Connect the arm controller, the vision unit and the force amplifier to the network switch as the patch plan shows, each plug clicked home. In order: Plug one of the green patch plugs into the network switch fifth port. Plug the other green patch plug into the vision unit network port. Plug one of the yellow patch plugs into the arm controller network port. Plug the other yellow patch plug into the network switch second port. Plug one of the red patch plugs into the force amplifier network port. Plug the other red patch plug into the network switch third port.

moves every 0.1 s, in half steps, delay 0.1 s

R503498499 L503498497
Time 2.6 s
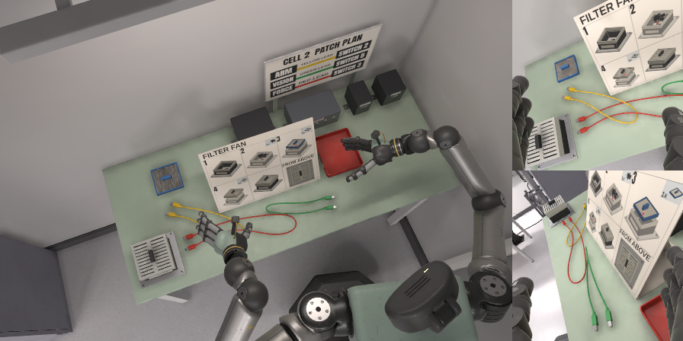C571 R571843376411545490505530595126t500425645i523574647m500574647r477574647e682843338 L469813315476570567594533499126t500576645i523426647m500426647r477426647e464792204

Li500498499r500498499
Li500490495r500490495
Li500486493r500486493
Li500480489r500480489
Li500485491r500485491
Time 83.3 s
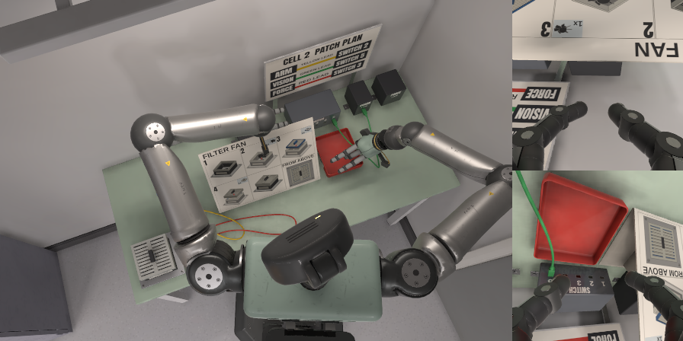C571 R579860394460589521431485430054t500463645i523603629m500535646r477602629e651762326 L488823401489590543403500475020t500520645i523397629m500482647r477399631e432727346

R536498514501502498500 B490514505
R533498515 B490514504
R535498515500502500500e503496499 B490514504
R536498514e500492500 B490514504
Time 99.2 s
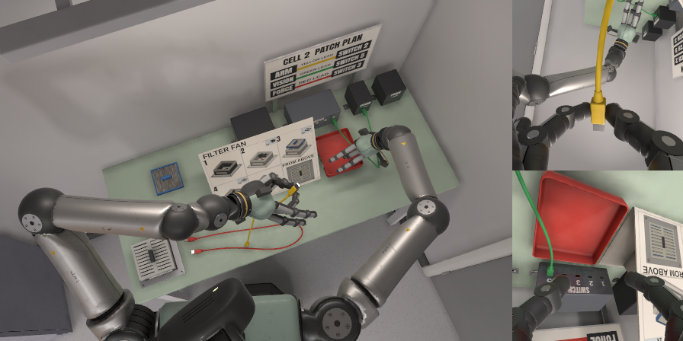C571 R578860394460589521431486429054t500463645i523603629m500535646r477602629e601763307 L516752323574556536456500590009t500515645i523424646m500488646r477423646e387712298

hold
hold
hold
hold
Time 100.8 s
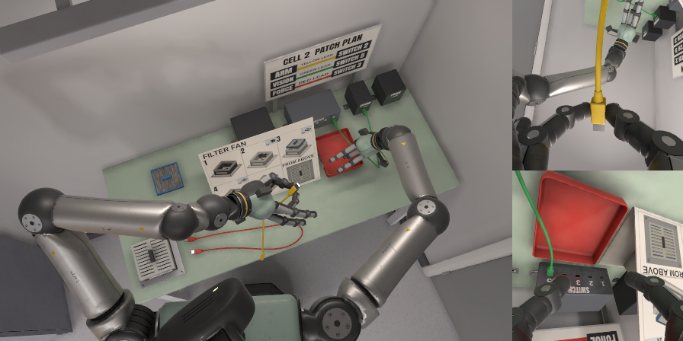C571 R578860394460589521431486429054t500463645i523603629m500535646r477602629e601763307 L516752323574556536456500590009t500515645i523424646m500488646r477423646e387712298

hold
hold
hold
hold
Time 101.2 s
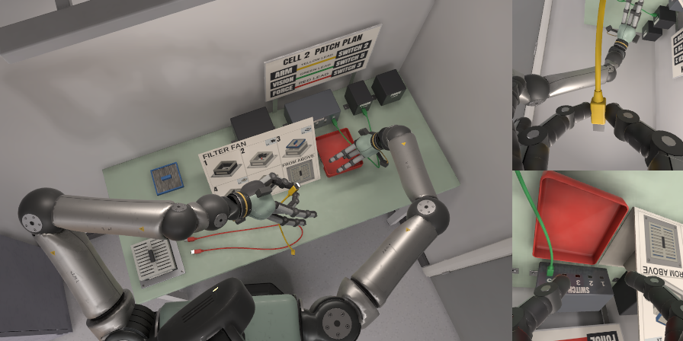C571 R578860394460589521431486429054t500463645i523603629m500535646r477602629e601763307 L516752323574556536456500590009t500515645i523424646m500488646r477423646e387712298

hold
hold
hold
hold
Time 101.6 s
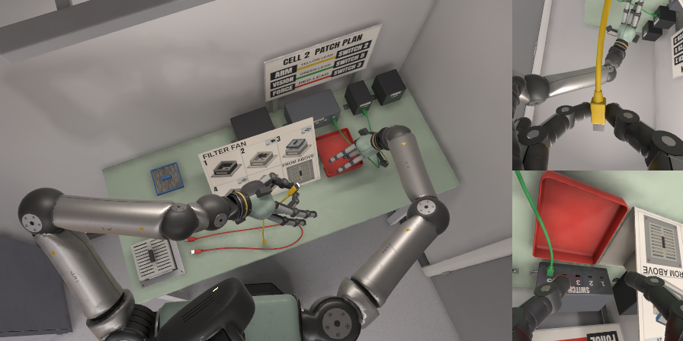C571 R578860394460589521431486429054t500463645i523603629m500535646r477602629e601763307 L516752323574556536456500590009t500515645i523424646m500488646r477423646e387712298

hold
hold
hold
hold
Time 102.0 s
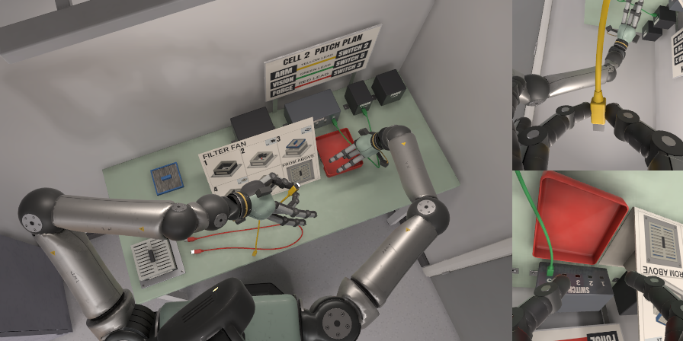C571 R578860394460589521431486429054t500463645i523603629m500535646r477602629e601763307 L516752323574556536456500590009t500515645i523424646m500488646r477423646e387712298

hold
hold
hold
hold
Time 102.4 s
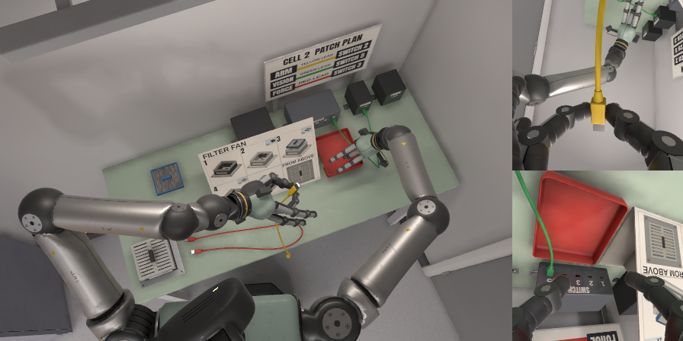C571 R578860394460589521431486429054t500463645i523603629m500535646r477602629e601763307 L516752323574556536456500590009t500515645i523424646m500488646r477423646e387712298

hold
hold
hold
hold
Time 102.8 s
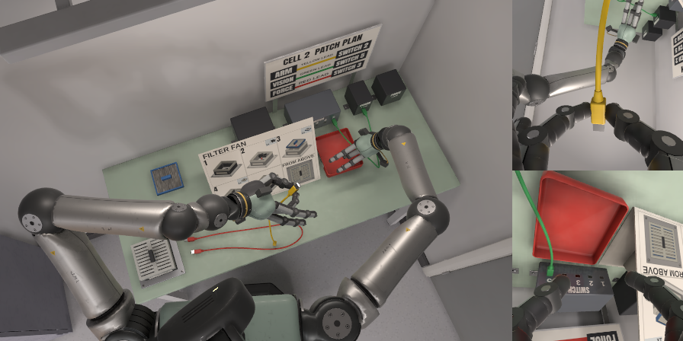C571 R578860394460589521431486429054t500463645i523603629m500535646r477602629e601763307 L516752323574556536456500590009t500515645i523424646m500488646r477423646e387712298

hold
hold
hold
hold
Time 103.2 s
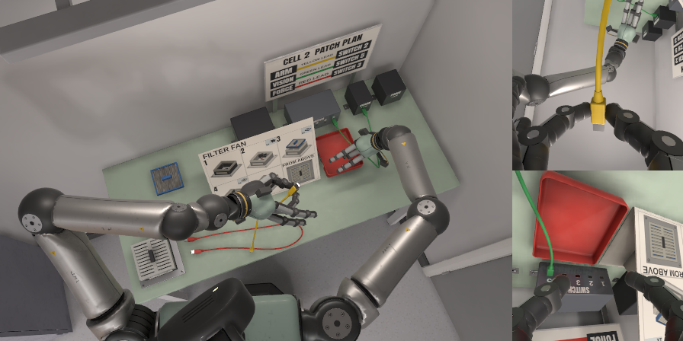C571 R578860394460589521431486429054t500463645i523603629m500535646r477602629e601763307 L516752323574556536456500590009t500515645i523424646m500488646r477423646e387712298

hold
hold
hold
hold
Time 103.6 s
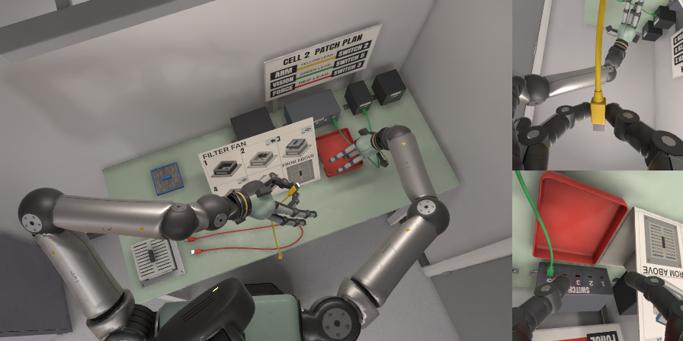C571 R578860394460589521431486429054t500463645i523603629m500535646r477602629e601763307 L516752323574556536456500590009t500515645i523424646m500488646r477423646e387712298

hold
hold
hold
hold
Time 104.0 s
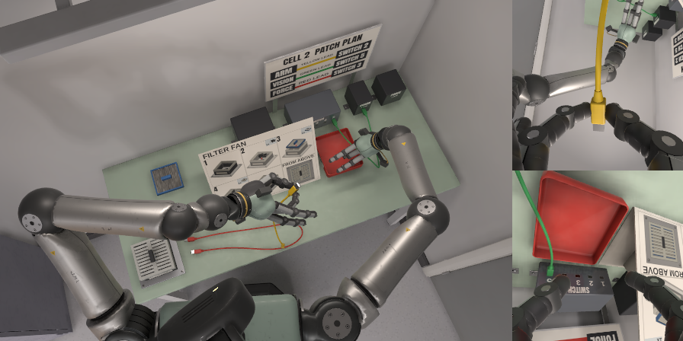C571 R578860394460589521431486429054t500463645i523603629m500535646r477602629e601763307 L516752323574556536456500590009t500515645i523424646m500488646r477423646e387712298

hold
hold
hold
hold
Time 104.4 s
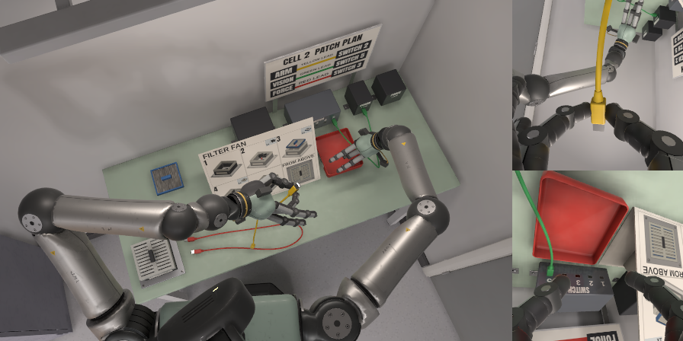C571 R578860394460589521431486429054t500463645i523603629m500535646r477602629e601763307 L516752323574556536456500590009t500515645i523424646m500488646r477423646e387712298

hold
hold
hold
hold
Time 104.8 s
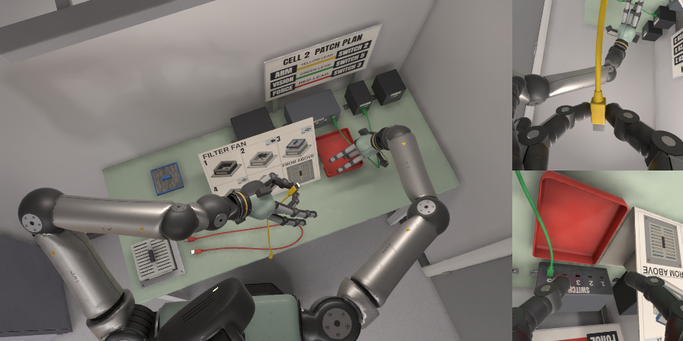C571 R578860394460589521431486429054t500463645i523603629m500535646r477602629e601763307 L516752323574556536456500590009t500515645i523424646m500488646r477423646e387712298

hold
hold
hold
hold
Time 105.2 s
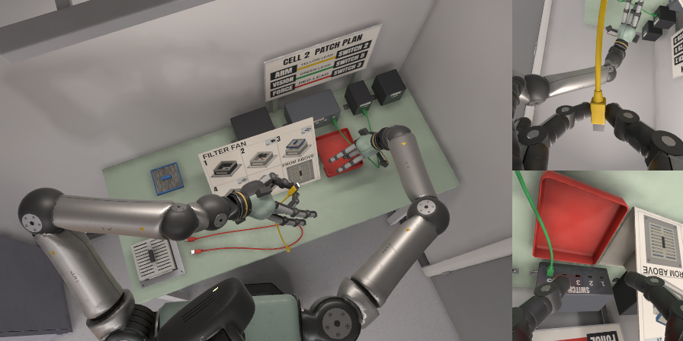C571 R578860394460589521431486429054t500463645i523603629m500535646r477602629e601763307 L516752323574556536456500590009t500515645i523424646m500488646r477423646e387712298

hold
hold
hold
hold
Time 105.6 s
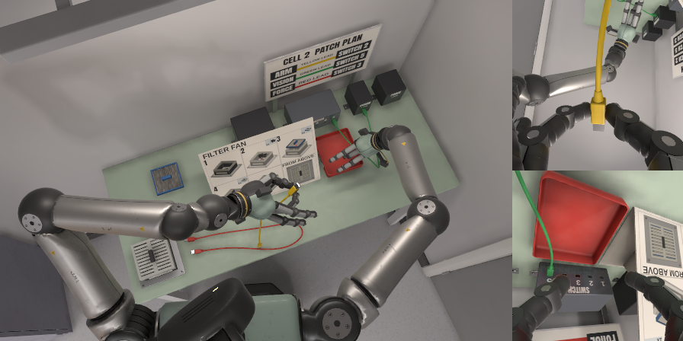C571 R578860394460589521431486429054t500463645i523603629m500535646r477602629e601763307 L516752323574556536456500590009t500515645i523424646m500488646r477423646e387712298

hold
hold
hold
hold
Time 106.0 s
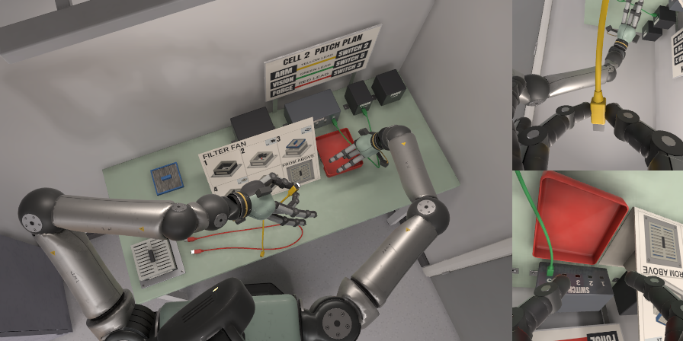C571 R578860394460589521431486429054t500463645i523603629m500535646r477602629e601763307 L516752323574556536456500590009t500515645i523424646m500488646r477423646e387712298

hold
hold
hold
hold
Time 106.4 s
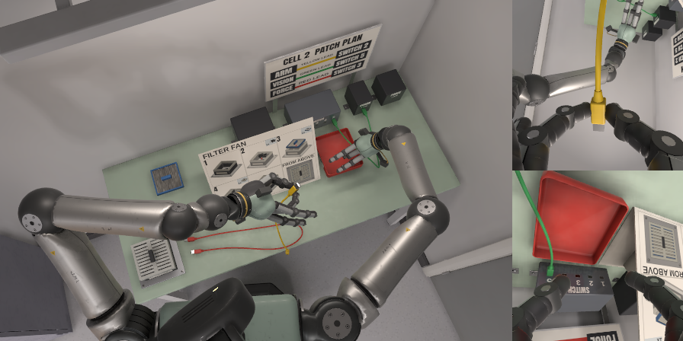C571 R578860394460589521431486429054t500463645i523603629m500535646r477602629e601763307 L516752323574556536456500590009t500515645i523424646m500488646r477423646e387712298

hold
hold
hold
hold
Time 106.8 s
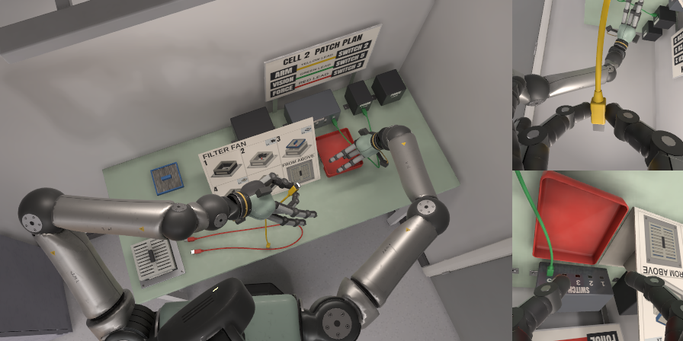C571 R578860394460589521431486429054t500463645i523603629m500535646r477602629e601763307 L516752323574556536456500590009t500515645i523424646m500488646r477423646e387712298

hold
hold
hold
hold
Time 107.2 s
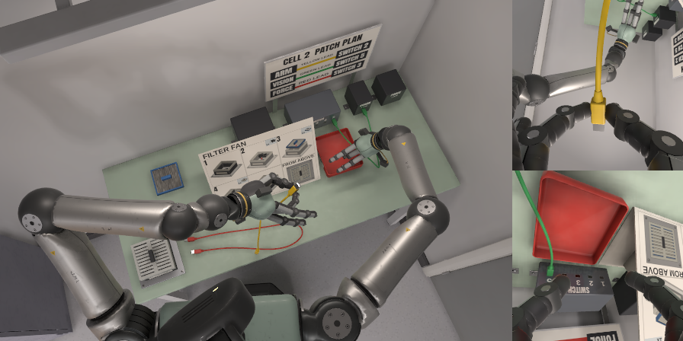C571 R578860394460589521431486429054t500463645i523603629m500535646r477602629e601763307 L516752323574556536456500590009t500515645i523424646m500488646r477423646e387712298

hold
hold
hold
hold
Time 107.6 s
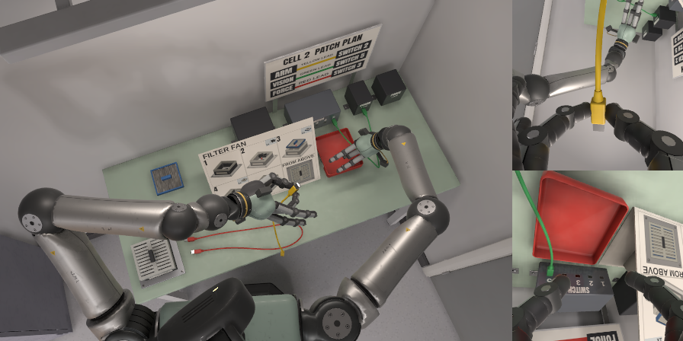C571 R578860394460589521431486429054t500463645i523603629m500535646r477602629e601763307 L516752323574556536456500590009t500515645i523424646m500488646r477423646e387712298

hold
hold
hold
hold
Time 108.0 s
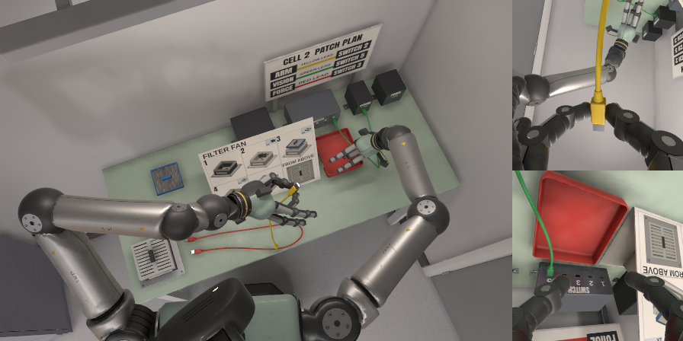C571 R578860394460589521431486429054t500463645i523603629m500535646r477602629e601763307 L516752323574556536456500590009t500515645i523424646m500488646r477423646e387712298

hold
hold
hold
hold
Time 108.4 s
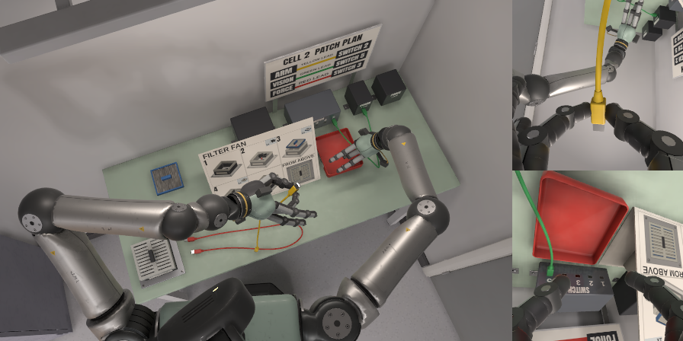C571 R578860394460589521431486429054t500463645i523603629m500535646r477602629e601763307 L516752323574556536456500590009t500515645i523424646m500488646r477423646e387712298

hold
hold
hold
hold
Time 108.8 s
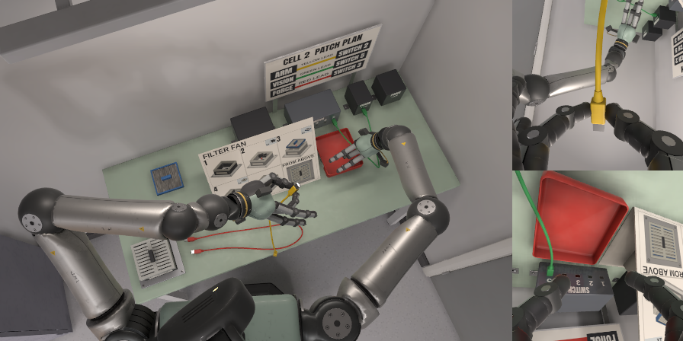C571 R578860394460589521431486429054t500463645i523603629m500535646r477602629e601763307 L516752323574556536456500590009t500515645i523424646m500488646r477423646e387712298

R479512497498494504500 L495488502501500498500
R458528497497488507500 L490478507502502495500
R441544496493482510500 L485468513503502493500
R427552496490476513500 L482462516504502491500
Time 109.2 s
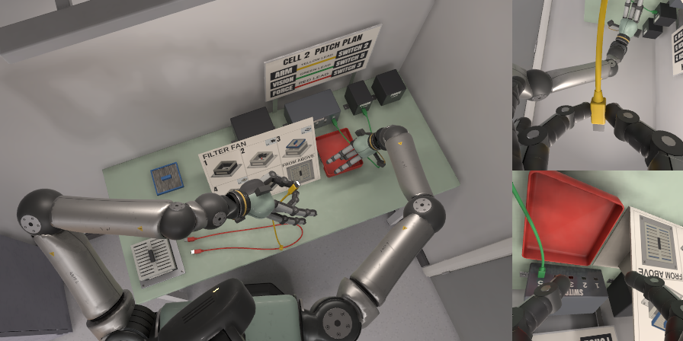C571 R572864394455588517436482425054t500463645i523603629m500535646r477602629e596768312 L516749324576554536457500590009t500515645i523424646m500488646r477423646e384713298

R421556496490474513500 L481458518504502491500
R421558496490476513500 L478452519504502491500
R428550494492478512500 L478444521508502488500
R439538490494482508500 L475436526508502486500e470514489
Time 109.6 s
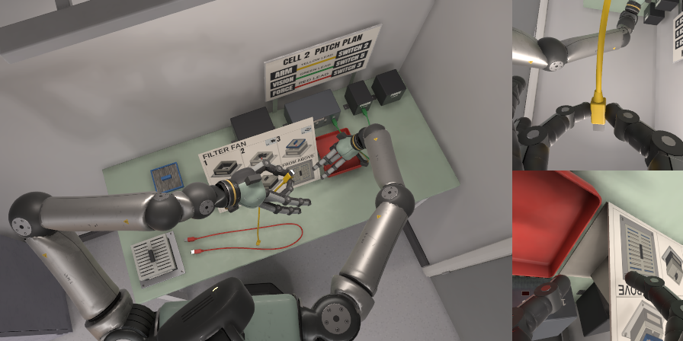C571 R555877394445584500453470417054t500463645i523603629m500535646r477602629e578780322 L512739329580547537458500591009t500515645i523424646m500488646r477423646e378716296

R449522486496490505500 L470430533506504485500e468516488
R455508482 L465426539507504484500
R461502480499498502500 L463428543507504484500
R469498477 L464432546507504484500
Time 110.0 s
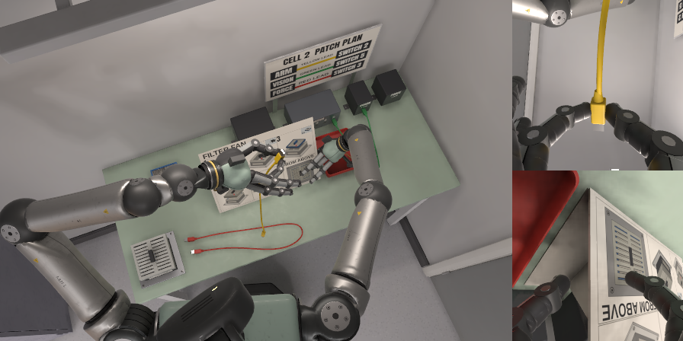C571 R544882391442582494460466415054t500463645i523603629m500535646r477602629e574782323 L506724337586536537460500592009t500515645i523424646m500488646r477423646e371720294

R484498467500500500500 L463436549506502485500
R502496455 L463442549506502485500
R511496446 L462446551506502485500
R513496442 L460452555506502487500e492516503
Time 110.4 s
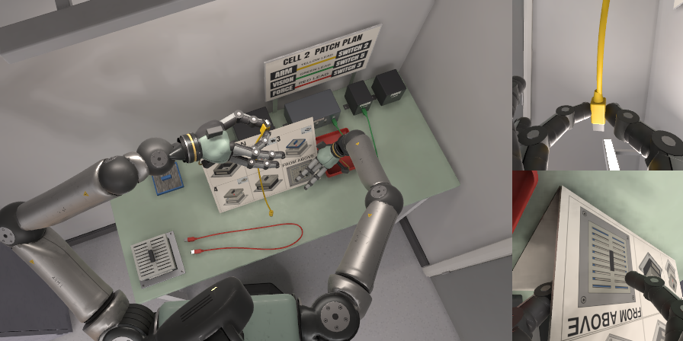C571 R542882384442582494461466415055t500463645i523603629m500535646r477602629e585779318 L498710349590524536462500593009t500515645i523424646m500488646r477423646e368724294

R512498439 L460460555505504489500e496512505
R511498441 L459466554504502491500
R510496443 L460472550503502493500
R511496441 L464478546503502493500
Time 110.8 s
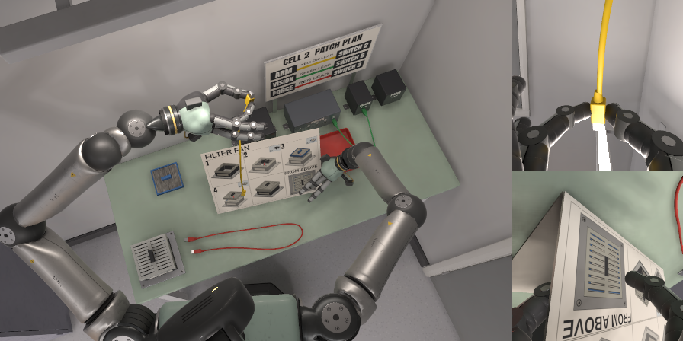C571 R545882371442582494461466415055t500463645i523603629m500535646r477602629e596776310 L489702362592517535464500593009t500515645i523424646m500488646r477423646e367727295

R513498442 L472482538502500495500
R512498444 L478484530502500495500
R510496443 L480486526
R511498441 L478488525502500496500
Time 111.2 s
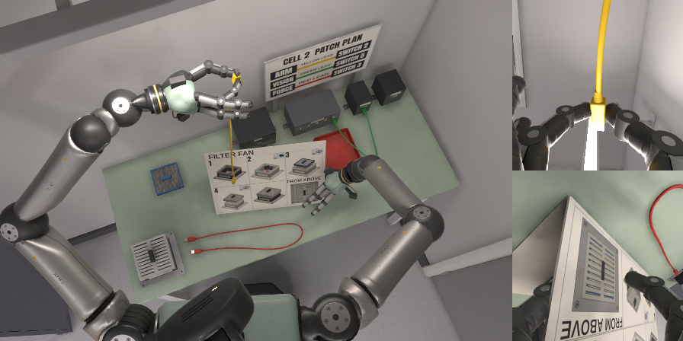C571 R547882359442581494461466415055t500463645i523603629m500535646r477602629e605775302 L484699370593512535465500594009t500515645i523424646m500488646r477423646e368728297

R511498441e527490468 L482490521502500496500
R511498446 L485492515
R515496465 L490494507501500498500
R522498486
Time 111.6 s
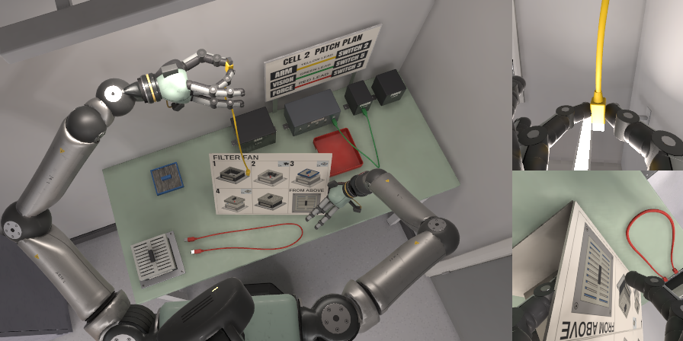C571 R550882348442581494461466415055t500463645i523603629m500535646r477602629e611773294 L481697375593511535465500594009t500515645i523424646m500488646r477423646e368729297

R527498499
R532498506
R538498508
R538498504
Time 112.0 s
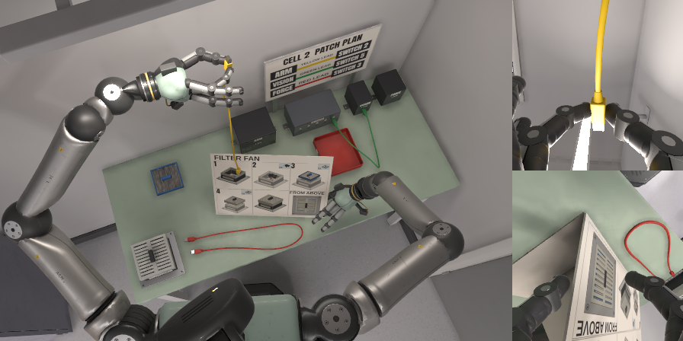C571 R557882348442581494461466415055t500463645i523603629m500535646r477602629e612773293 L481697375593510535465500594009t500515645i523424646m500488646r477423646e368729298

R524498500
hold
hold
hold
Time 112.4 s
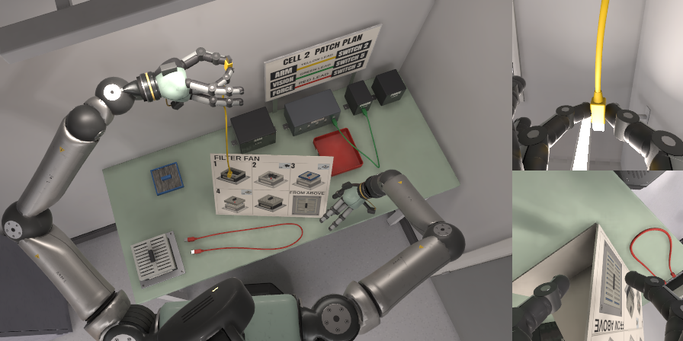C571 R562882349442581494461466415055t500463645i523603629m500535646r477602629e612772293 L481697375593510535465500594009t500515645i523424646m500488646r477423646e368729297

hold
hold
hold
R496498498 L498498495
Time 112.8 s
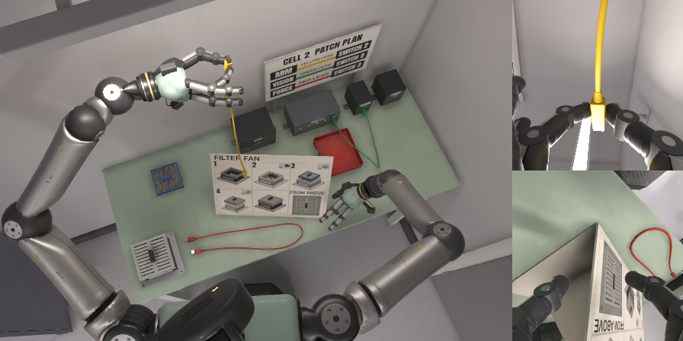C571 R561882349442581494461466415055t500463645i523603629m500535646r477602629e612772293 L481697375593510535465500594009t500515645i523424646m500488646r477423646e368729297

hold
R498498499
hold
hold
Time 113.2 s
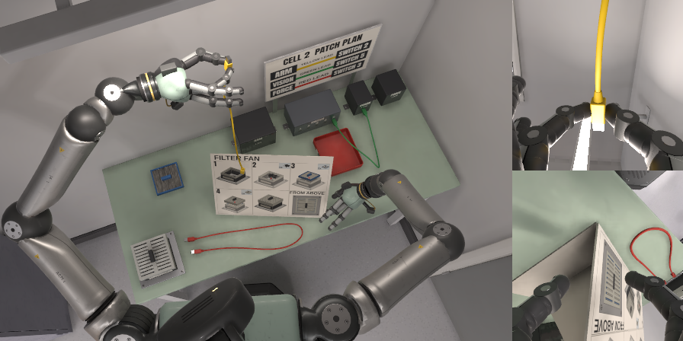C571 R561882349442581494461466415055t500463645i523603629m500535646r477602629e612773293 L481697375593510535465500594009t500515645i523424646m500488646r477423646e368729297

hold
hold
hold
hold
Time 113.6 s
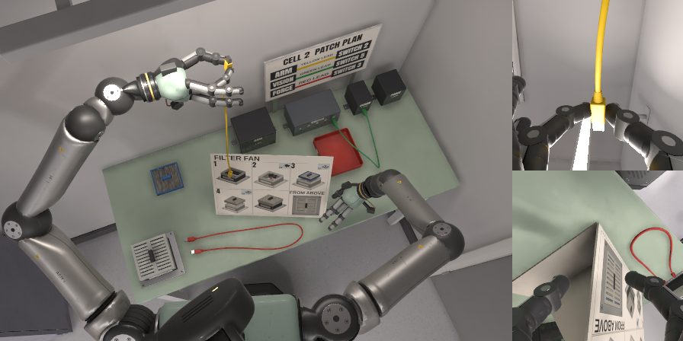C571 R561882349442581494461466415055t500463645i523603629m500535646r477602629e612773293 L481697375593510535465500594009t500515645i523424646m500488646r477423646e368729297

hold
hold
hold
hold
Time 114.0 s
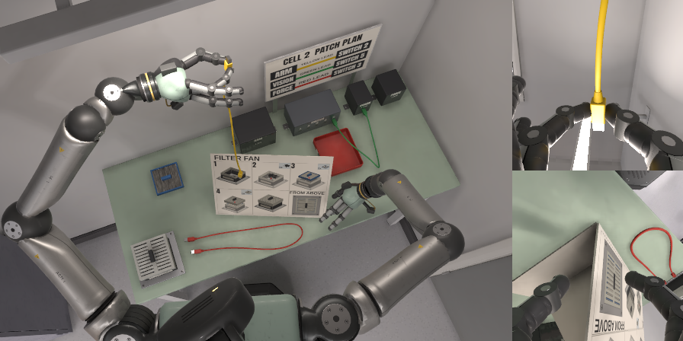C571 R561882349442581494461466415055t500463645i523603629m500535646r477602629e612773293 L481697375593510535465500594009t500515645i523424646m500488646r477423646e368729297

hold
hold
hold
hold
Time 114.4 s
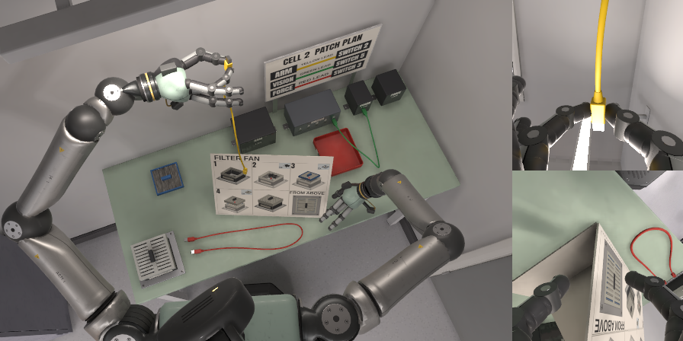C571 R561882349442581494461466415055t500463645i523603629m500535646r477602629e612773293 L481697375593510535465500594009t500515645i523424646m500488646r477423646e368729297

hold
hold
hold
hold
